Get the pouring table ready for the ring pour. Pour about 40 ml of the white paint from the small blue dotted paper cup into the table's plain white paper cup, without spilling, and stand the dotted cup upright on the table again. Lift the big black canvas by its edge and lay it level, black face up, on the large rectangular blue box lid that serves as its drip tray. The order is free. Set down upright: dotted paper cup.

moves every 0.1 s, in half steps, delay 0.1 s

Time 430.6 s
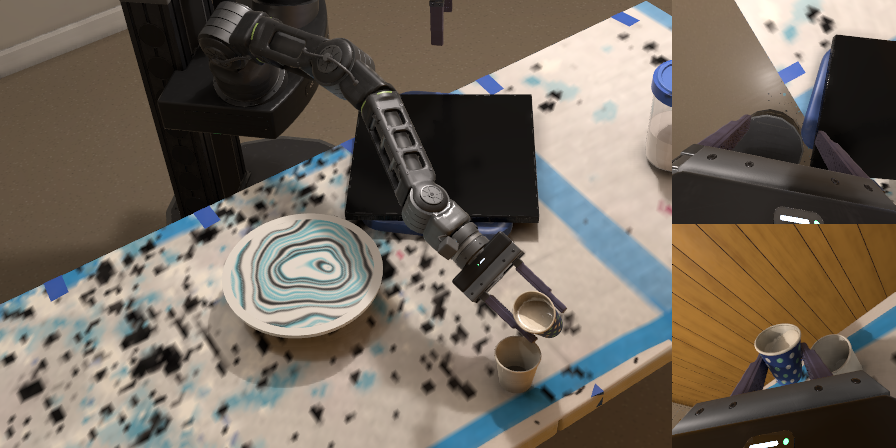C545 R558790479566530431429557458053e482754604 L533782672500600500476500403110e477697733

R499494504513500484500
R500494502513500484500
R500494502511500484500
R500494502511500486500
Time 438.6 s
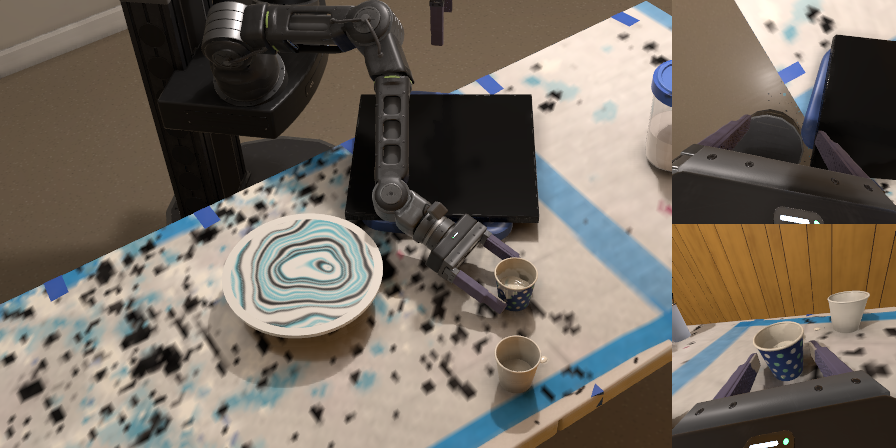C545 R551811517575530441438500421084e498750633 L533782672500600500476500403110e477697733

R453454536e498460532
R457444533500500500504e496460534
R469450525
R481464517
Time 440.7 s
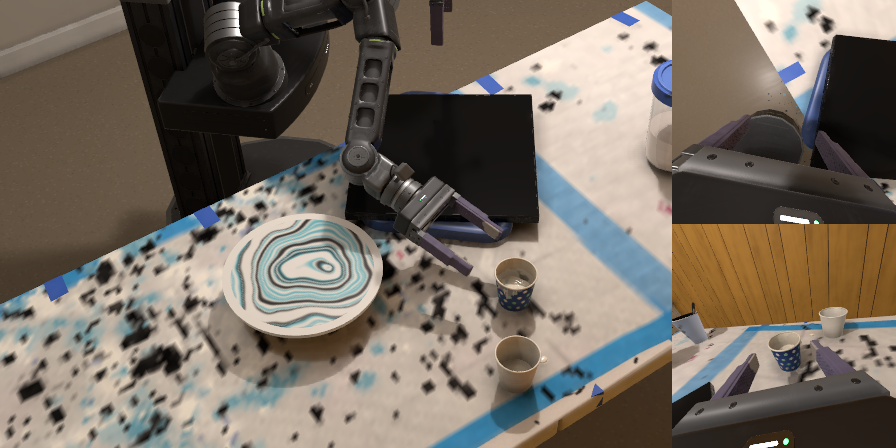C545 R540798526575530442439500421088e497739640 L533782672500600500476500403110e477697733

done
